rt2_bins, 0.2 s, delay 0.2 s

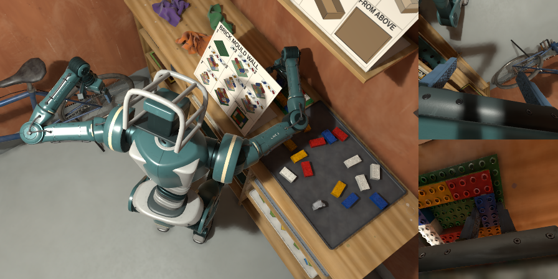R 574 -336 29, 1 0 -100, 65 76 0, 31. L 199 424 118, 1 0 -100, 0 100 0, 110. Base. Camera -392 -274 1320, 40 13 -91, 29 -96 0

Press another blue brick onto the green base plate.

0 128 128 134 128 128 128 203 128 128 128 128 128 128 0 128 128 128
